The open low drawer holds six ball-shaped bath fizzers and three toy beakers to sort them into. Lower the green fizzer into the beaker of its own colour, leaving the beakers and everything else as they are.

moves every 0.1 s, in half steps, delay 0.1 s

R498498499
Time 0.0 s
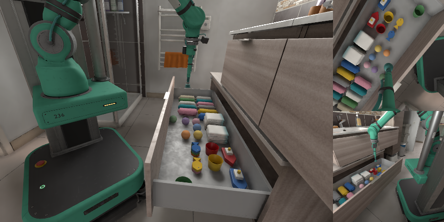C525 R529555446500600500423500436040e457423414

R497502507
R494510521500502500500
R488524540500504500500
R484536560500506500500
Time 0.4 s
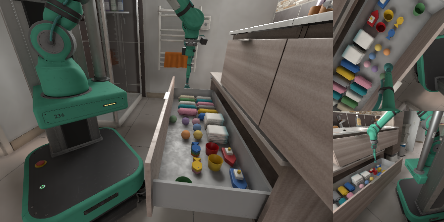C525 R528558450500600500422500438040e458424417

R481548574502506501500
R478554582502506501500
R479558584502506501500
R479562584502504501500
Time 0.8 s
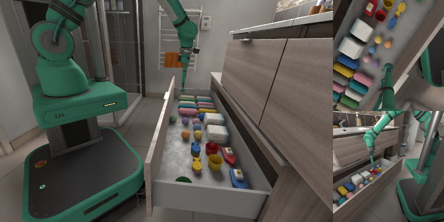C525 R524570468499600499419498441040e462432428

R480568580502504501500
R480572576502506501500
R482578570503506499500
R482582564503506499500
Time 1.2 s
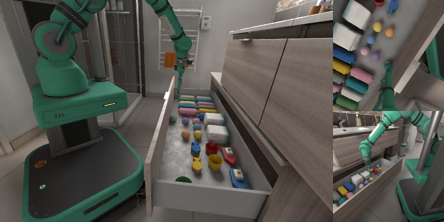C525 R520586485498600499417498444040e466445441

R483586553502506501500
R484590543503504499500
R488584530503504499500
R491570518503506499500
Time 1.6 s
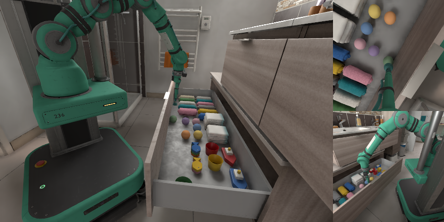C525 R516606495497600499415497448040e469459451

R494552509503506499500
R497536503503504499500
R497520501
R498506499502502501500
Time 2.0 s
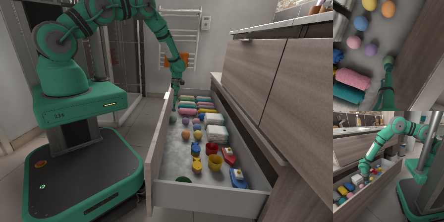C525 R515615496497600500413497450040e471466453

hold
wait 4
R501496498
hold
hold
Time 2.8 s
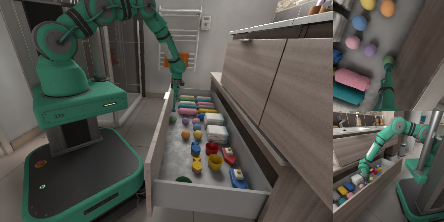C525 R515615496497600500413497451040e471466453

R500498500500500500460
R498510499
R498522499
R498530499
R500528500
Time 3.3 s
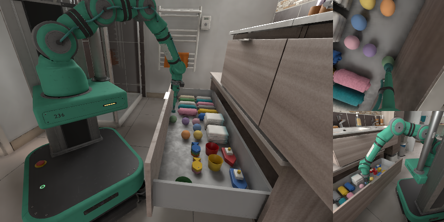C525 R515618496496600500413497451000e472469454

R498526499
R500520500
R499516497
R499510497
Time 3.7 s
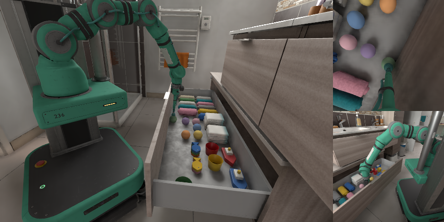C525 R515624496496600500413497451000e473473454

hold
hold
R500486500
R502472501
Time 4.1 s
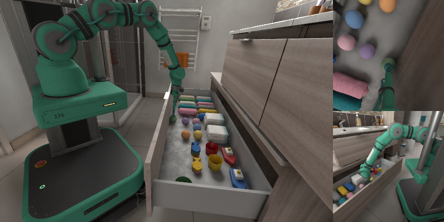C525 R515625496496600500413497451000e473473454

R504456500
R506446496
R508440490
R510440487
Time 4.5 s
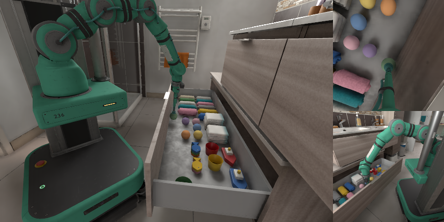C525 R516615495497600501413498451000e471465452

R509454484
R504470484
R500486489
hold
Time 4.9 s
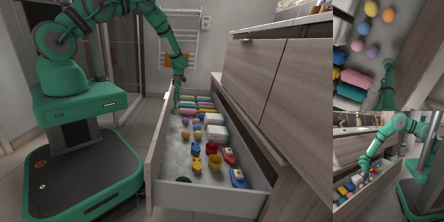C525 R517607492497600500413497451000e471460449

hold
hold
R502494486
R501488466
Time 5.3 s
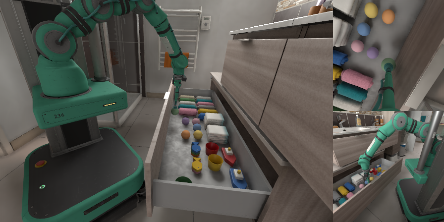C525 R518607491497600500413497451000e471459448

R502486442
R501484423
R502486406
R503488398
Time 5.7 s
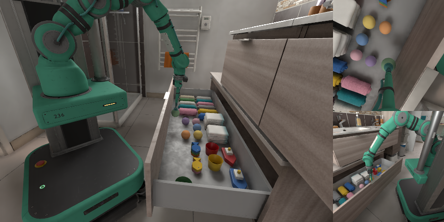C525 R518604475497600501413498451000e472452440

R501492392
R503490393
R503492393
R502494395
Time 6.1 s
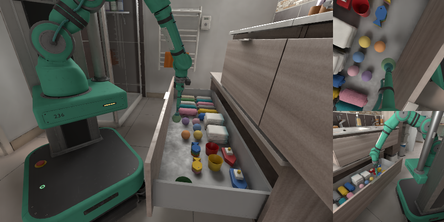C525 R519602452497600501413498451000e474446427

R500496394
R503496393
R503498393
R503498393
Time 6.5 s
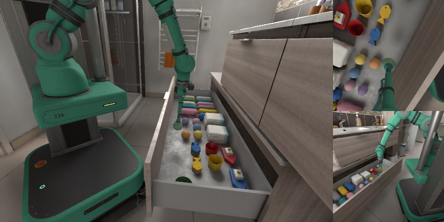C525 R519602429497600501413498451000e475443413

R503498393
R503498393
R503500393
R503502393
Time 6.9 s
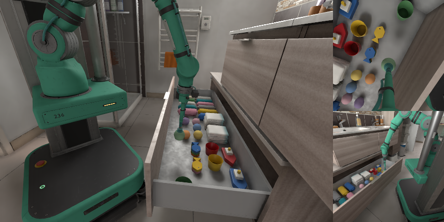C525 R520602405497600501413498451000e477441399

R502502395
R502504395
R503504393
R503506393
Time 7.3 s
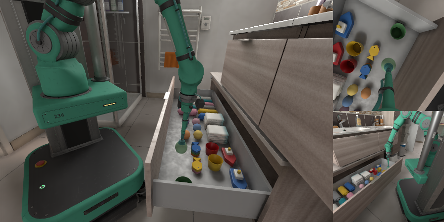C525 R521603382496600501413497451000e478442385

R503506398
R501508403
R501510418
R500512435
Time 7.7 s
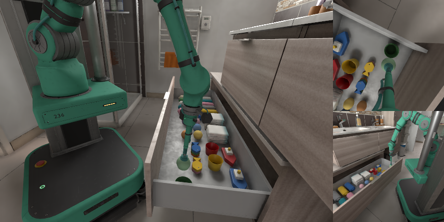C525 R521606361496600501413497451000e478445372

R502510453
R501508470
R499504487
hold
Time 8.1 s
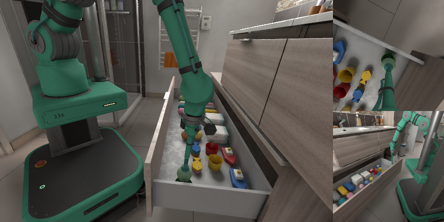C525 R521608354496600500413497451000e479448368

hold
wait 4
R502500501
Re509494495
hold
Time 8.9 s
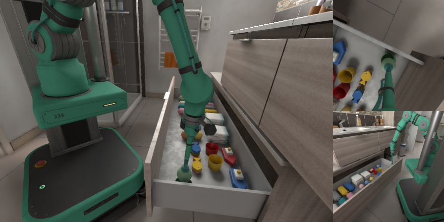C525 R521608354496600500413497451000e479448368

R498498499
R499500497
R498512495
R497524492
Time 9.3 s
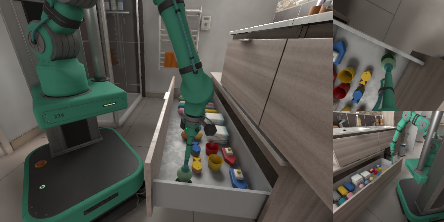C525 R521608354497600500413497451000e480448367

R499532493
R500534496
R501532498
R500526500
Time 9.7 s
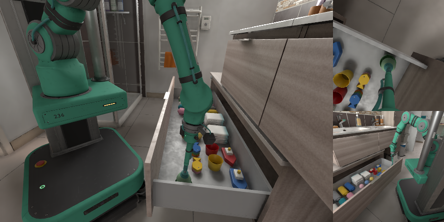C525 R521616353496600500413497451000e483454366

R498522499
R498518499
R500514500
R500510500
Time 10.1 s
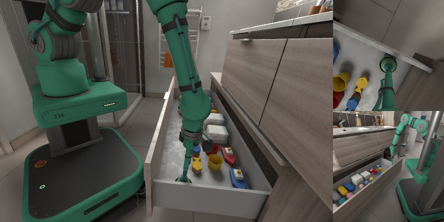C525 R521621353496600500413497451000e485458365

hold
hold
R500502500500500500530
hold
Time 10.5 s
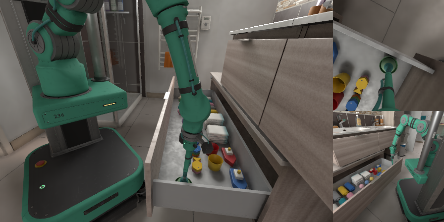C525 R521621353497600500413497451000e485458365

hold
hold
hold
hold
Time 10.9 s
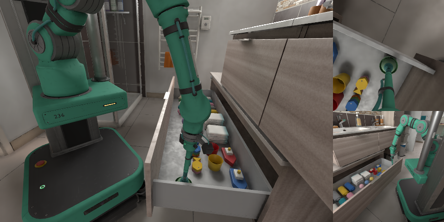C525 R521622353496600500413497451040e485458365

R498496499
R498486499
R500470500
R502450501
R502436501
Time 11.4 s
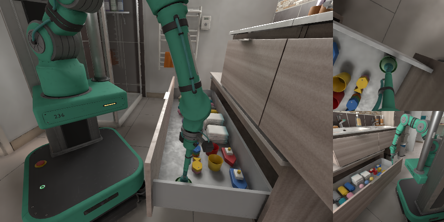C525 R521618353497600500413497451040e482453366

R500426500
R503422499
R503430499
R500444500
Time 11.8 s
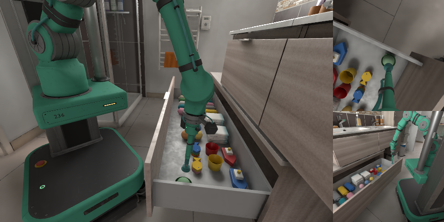C525 R522602353497600500413498451040e475442368

R497460501
R500472500
hold
R501494498
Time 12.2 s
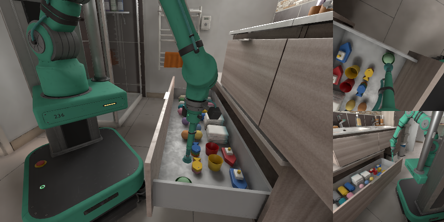C525 R522594353497600500413497451040e473438369

hold
R500498500
hold
hold
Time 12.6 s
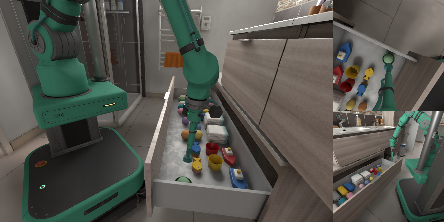C525 R522594353496600500413497451040e473439369

hold
hold
hold
hold
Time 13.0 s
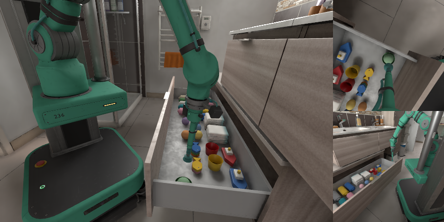C525 R522594353496600500413497451040e473439369

hold
hold
hold
hold
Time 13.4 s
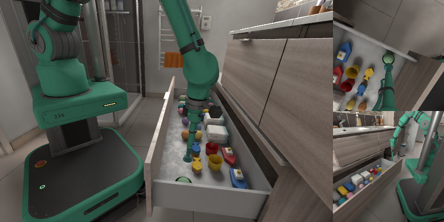C525 R522594353496600500413497451040e473439369

done
